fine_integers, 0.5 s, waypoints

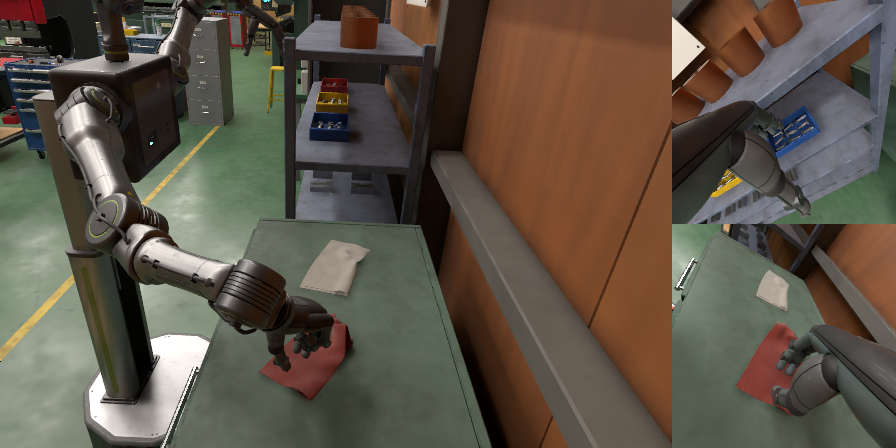R 620 -708 1130, 1 1 -100, 52 86 1, 26, tips 19 36 147, 28 80 149, 7 80 148, -12 48 77, -25 46 70. L 401 406 1498, 0 0 -100, -100 0 0, 114, tips 18 13 147, 25 -124 148, 5 -125 149, -15 -125 145, -33 -123 122. Camera 681 -1287 1707, 0 88 -47, 100 2 5
61956,-70755,112964,8432,30223,128,2650,1872,3574,14655,2781,8014,14864,750,7994,14806,-1173,4789,7692,-2534,4649,6951,40050,40633,149793,-22195,22234,29,11420,1790,1265,14700,2508,-12412,14841,475,-12453,14910,-1491,-12524,14467,-3342,-12297,12238

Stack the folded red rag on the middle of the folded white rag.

61806,-70942,109506,7907,30395,0,3637,1830,2840,14820,2780,8286,14979,764,8207,14873,-1177,4755,7869,-2494,4647,7132,40044,40630,149792,-22198,22238,39,11420,1788,1258,14701,2510,-12407,14843,475,-12448,14911,-1494,-12523,14467,-3344,-12295,12239
